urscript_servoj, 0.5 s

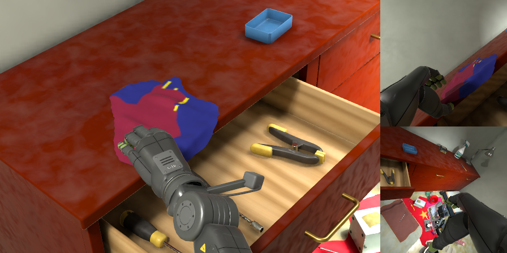R joints 150 6 -65 97 -89 115 -90, 434 51 996, 0 0 -100, 100 0 0, 96, tips 15 -12 123, 21 106 124, 4 106 125, -13 107 122, -28 104 102. L joints -39 57 73 104 45 -18 33, 464 701 779, 64 32 -70, -62 -31 -72, 49, tips 15 -15 124, 21 -79 126, 4 -78 125, -12 -78 122, -27 -88 110. Torso joints 45. Camera -311 634 1466, 78 0 -62, -4 -100 -5
servoj([2.6201, 0.1059, -1.1260, 1.6866, -1.5503, 2.0118, -1.5631]) # right
rq_move(0) # right
set_thumb([0.015, -0.012, 0.123]) # right
set_index([0.021, 0.106, 0.124]) # right
set_middle([0.004, 0.106, 0.125]) # right
set_ring([-0.013, 0.107, 0.122]) # right
set_little([-0.028, 0.104, 0.102]) # right
servoj([-0.6860, 0.9974, 1.2668, 1.8218, 0.7773, -0.3085, 0.5776]) # left
rq_move(125) # left
set_thumb([0.015, -0.015, 0.124]) # left
set_index([0.021, -0.079, 0.126]) # left
set_middle([0.004, -0.078, 0.125]) # left
set_ring([-0.012, -0.078, 0.122]) # left
set_little([-0.027, -0.088, 0.110]) # left
set_torso([0.045])

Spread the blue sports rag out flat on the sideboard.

servoj([-0.6904, 0.9701, 1.2687, 1.8474, 0.7752, -0.3081, 0.5733]) # left
rq_move(168) # left
set_thumb([0.015, -0.022, 0.124]) # left
set_index([0.021, -0.069, 0.126]) # left
set_middle([0.004, -0.068, 0.125]) # left
set_ring([-0.012, -0.068, 0.122]) # left
set_little([-0.028, -0.090, 0.109]) # left
